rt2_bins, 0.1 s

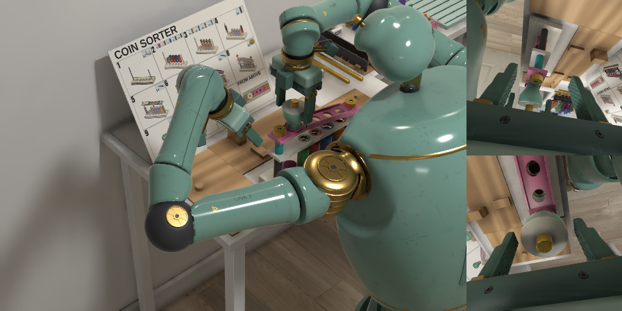R 371 82 211, 0 0 -100, -100 0 0, 76. L 374 225 219, 2 -55 -83, 100 3 0, 70. Base. Camera -605 1068 1241, 59 -49 -64, -64 -77 0

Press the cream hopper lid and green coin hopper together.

0 128 128 128 128 128 128 68 128 128 128 128 128 128 93 128 128 128
